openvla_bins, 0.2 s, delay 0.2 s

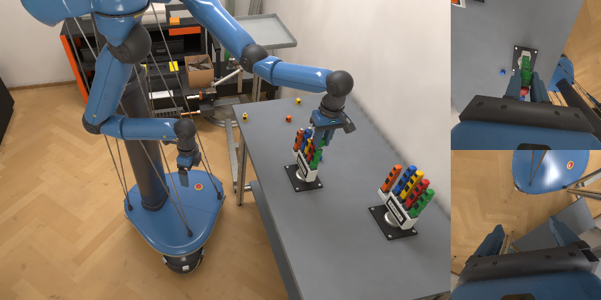R -134 88 1210, -1 70 72, 29 -69 67, 94. L 314 -28 1049, -1 70 72, -98 14 -15, 22. Base. Camera 1770, 1 -70 -72

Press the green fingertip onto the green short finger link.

128 128 128 128 128 128 255 128 130 131 128 128 128 0 128 128 128
